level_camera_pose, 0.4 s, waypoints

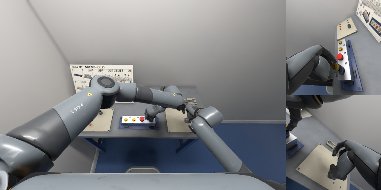R 270 604 307, 0 100 -1, -1 1 100, 16, tips 17 24 107, 26 69 109, 6 44 75, -13 40 66. L 56 626 323, 0 100 0, 91 0 40, 23, tips 17 -26 124, 25 -66 124, 6 -64 125, -14 -43 57. Base. Head 0 52. Camera 751, 0 78 62, 100 0 0
R567651327500600499499501600016t500500500i500500500m500500500r500500500 L514656331500600500591500540023t500500500i500500500m500500500r500500500 B500500500 E500500

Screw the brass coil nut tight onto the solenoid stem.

Rm500500499 L514656331501600500569499573035t500505500i501494500m500492500r500502506
